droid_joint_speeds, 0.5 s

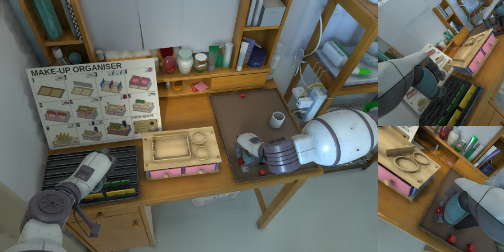R joints 65 25 -93 104 14 -83 97, 582 51 776, 2 1 -100, 99 -15 2, 13, tips 21 35 153, 23 82 155, 8 54 93. L joints 20 72 -28 91 128 -26 -79, 646 506 891, 40 -13 -91, -66 65 -38, 20, tips 21 -38 153, 29 -78 155, 5 -78 154. Torso joints 545. Base. Camera 223 442 1605, 55 -26 -79, -39 -92 4

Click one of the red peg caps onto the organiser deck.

[0.03, 0.00, -0.01, 0.04, 0.03, -0.03, 0.01, 0.88, 0.001, -0.003, 0.000, 0.000, 0.000, 0.000, 0.000, 0.000, 0.000, -0.01, 0.01, 0.01, 0.01, 0.01, 0.01, 0.00, 0.83, 0.000, 0.000, 0.000, 0.000, 0.000, 0.000, 0.000, 0.000, 0.000, 0.000, 0.000, 0.000, 0.000]
